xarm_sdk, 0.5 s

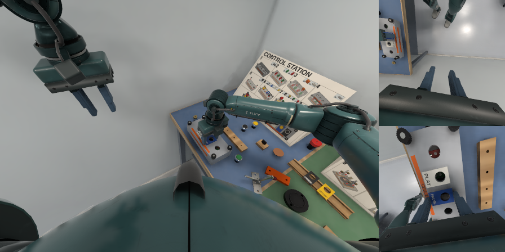R 453 -91 929, 0 0 -100, 48 -88 0, 54. L 362 216 1194, 0 0 -100, -34 94 0, 33. Base. Head 0 50. Camera 106 0 1430, 64 0 -77, 0 -100 0
right.set_servo_cartesian([453.0, -91.3, 929.0, 179.9, 0.0, 28.9])
right.set_gripper_position(417)
left.set_servo_cartesian([362.1, 215.7, 1193.9, 179.8, -0.2, -160.0])
left.set_gripper_position(259)
base.move(0.0, 0.0, 0.0)
head.move(0.0, 50.1)

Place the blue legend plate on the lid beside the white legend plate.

right.set_servo_cartesian([451.9, -92.6, 925.1, 179.9, 0.0, 28.8])
right.set_gripper_position(541)
left.set_servo_cartesian([362.2, 215.9, 1194.1, 179.8, -0.2, -160.0])
head.move(-0.1, 50.0)
